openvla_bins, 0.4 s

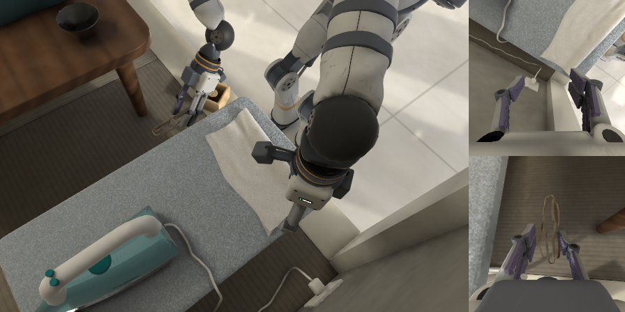R -140 -112 875, -46 74 48, -63 -66 41, 42. L 101 75 538, -4 45 89, 36 -83 43, 80. Camera 879, 4 -45 -89

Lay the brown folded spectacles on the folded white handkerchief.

146 87 67 127 129 128 70 128 128 128 128 128 128 171
